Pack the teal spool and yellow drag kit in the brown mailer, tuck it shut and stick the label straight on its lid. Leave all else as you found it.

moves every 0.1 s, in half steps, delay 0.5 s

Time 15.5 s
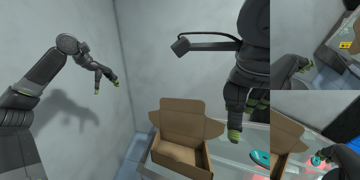C518 R549541296500600500570500572096t515488623i521606624m504606625r487607622l472604602e585519226 L460529360500600500430500428096t515512623i521394624m504394625r487393622l472396602e395531308 E545510

E474516
E442536
E409556
E389568
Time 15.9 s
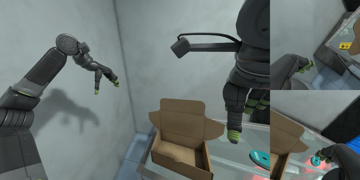C518 R549542297500600500570500572096t515488623i521606624m504606625r487607622l472604602e586519226 L460529360501600499430500428096t515512623i521394624m504394625r487393622l472396602e395532309 E545509

E388568
E407557
E440537
hold
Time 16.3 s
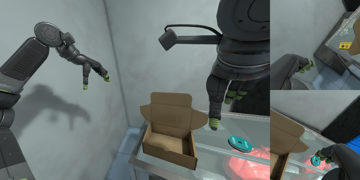C522 R541539296500600500565500576096t515488623i521606624m504606625r487607622l472604602e583516229 L448526353501600499435500424096t515512623i521394624m504394625r487393622l472396602e387529298 E537514

hold
hold
hold
hold
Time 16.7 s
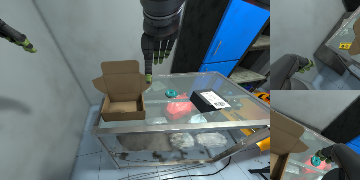C540 R508529311500600500524500597096t515488623i521606624m504606625r487607622l472604602e576507269 L399517321501600500476500403096t515512623i521394624m504394625r487393622l472396602e369519244 E512530

hold
R512502498t500502501i500498501m500497500r500497500l500498501 L503504506500504500500t500498501i500502501m500503500r500503500l500502501
R524506498500498500500t500504501m500499500r500496500e522498486 L503512518500508500500t500492501i500508501m500508500r500509500l500506503
R541512501500496500500t500516504i500492503m500496501l500498501e536494476 L506524534498512498500t500489501i500511501m500512500r500512500l500508504
R551514504500494500500t500503501i500498501m500499500e547492468 L510530545498516498500t500488500i500512500m500512500r500512500
R558518508500494500500t500498500m500498500e551498467 L513534551497520496500t500494501i500502500m500501500r500505500l501504502
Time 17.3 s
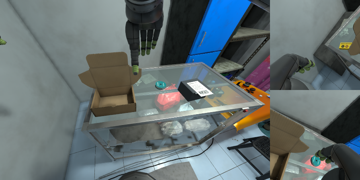C543 R502529317500600500515500599096t515488623i521606624m504606625r487607622l472604602e573507281 L393517316501600500485500401096t515512623i521394624m504394625r487393622l472396602e370519237 E508532

R561522517500494500500 L510540555500522496500t500481501i500509501m500504500r500504500l501504502
R560524522500494500500t500496499 L510544557498522496500t500496500i500501500m500501500
R558522524500494502500 L512542557498522496500t500486499i500508500m500506500
R554524524500494502500 L516540553498522494500t500508499i500498499m500502500
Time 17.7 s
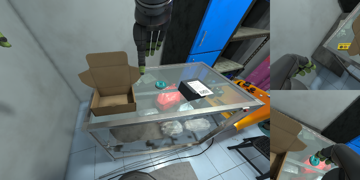C543 R507531318501600500513500599090t515497626i521600626m504603626r488603622l472602603e578506279 L393520321502600499479499402083t515503624i521405626m504404625r488404622l472402606e370519239 E508532

R554526522500494500500 L520540551500522494500
R552526522 L522540549500522496500
R550526522502494500500 L522540549500524496500
R544528525500494500500 L523538544498524496500t500501500
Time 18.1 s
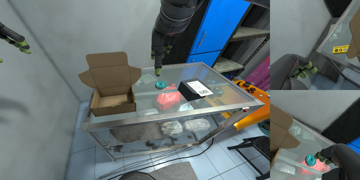C543 R518536323500600500509500600095t515492624i521600626m504602625r488603622l472602603e589509275 L394529333504600496464498407066t515490625i521411626m504408625r488409622l473407608e371519245 E508532

R542530527500494500500 L525538544498522494500
R538530529500494500500 L527534542500522494500
R534528528500494500500 L527536542500522496500
R532530526500494500500 L529534540498520498500
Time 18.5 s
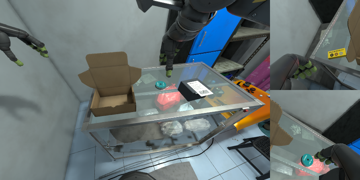C543 R528541328500600500505500600095t515491624i521600626m504602625r488603622l472602603e597515274 L397537343506600494450498413071t515496624i521410625m504410625r488409622l473407608e373518254 E508532

R530530526502494500500 L533536538498516498500
R528532530502494500500 L537534537498512498500
R525532536 L543532539498510500500
R519532543500496500500 L553530540498508500500e540516553
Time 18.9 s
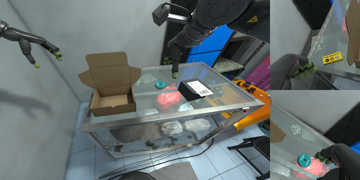C544 R536550334500600499497501600095t515491624i521600626m504602625r488603622l472602603e604524273 L400548349509599492437499422072t515497624i521410625m504410625r488409622l473407608e380519261 E508532

R518530547500496500500e493518514 L558530541498508500500
R515532551500496500500 L560530539498508500500e541526554
R513530553502496502500 L560526537498508500500
R511536554 L560530533498508500500e545528552
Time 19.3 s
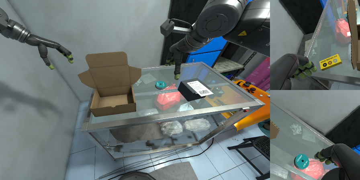C544 R540555340500600500494500600095t515491624i521600626m504602625r488603622l472602603e606528273 L406554356509599489430498428072t515497624i521410625m504410625r488409622l473407608e384520269 E508532

R511532556502496500500 L564528533498508500500
R509536554 L559532527498508500500
R506538550500496500500 L557534525498508500500
R504542542500496500500 L553534521498508500500
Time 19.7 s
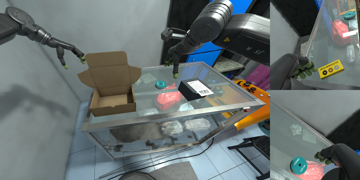C544 R542562350500600499491501600095t515491624i521600626m504602625r488603622l472602603e605531276 L416560365509599486426497433072t515497624i521410625m504410625r488409622l473407608e392522279 E508532

R504542534502496500500 L551536516498508500500
R501544526 L545540510498508500500
R497546518502498500500 L540544506
R495552512 L532552504
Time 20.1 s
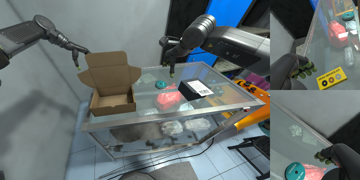C544 R543569361500600499489501599095t515491624i521600626m504602625r488603622l472602603e601536280 L427567373508598484423496437072t515497624i521410625m504410625r488409622l473407608e400527289 E508532

R494554510 L526558501
R496548508 L518556497500500500500
R496544504 L514548495
R498532500 L510536496
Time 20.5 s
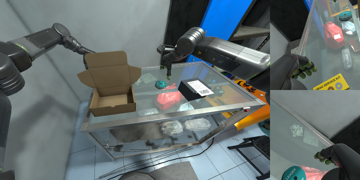C544 R543578368500600500486500599095t515491624i521600626m504602625r488603622l472602603e598540283 L436575377507598481419495442072t515497624i521410625m504410625r488409622l473407608e408531296 E508532

R498524496 L508524496
R500510496 L504512496
hold
R502498498
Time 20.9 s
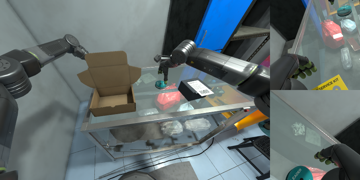C544 R541590370500600500486500599095t515491624i521600626m504602625r488603622l472602603e596547285 L441588378507598481419494442072t515497624i521410625m504410625r488409622l473407608e408536297 E508532

hold
hold
hold
hold
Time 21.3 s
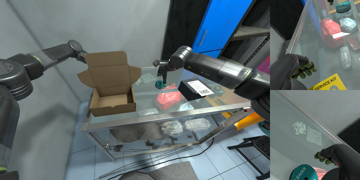C544 R541593370500600500486500599095t515491624i521600626m504602625r488603622l472602603e596548285 L442592377507598481419495442072t515497624i521410625m504410625r488409622l473407608e408538298 E508532

R502496496 L502494494
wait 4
R502500498 L502500498
R502504498 L502504498
R502508498 L502508498
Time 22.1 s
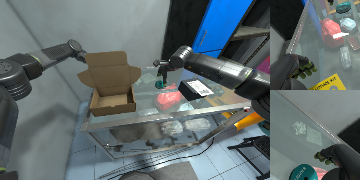C544 R541593370500600500486500599095t515491624i521600626m504602625r488603622l472602603e596548285 L442591377507598481419495442072t515497624i521410625m504410625r488409622l473407608e407537297 E508532

R502508498 L500510496502500500500
R502508496 L500510496
R502508496 L500508496
R502508498 L500508498
R502508498 L500510498
R500510498500500502500 L500510498502500498500
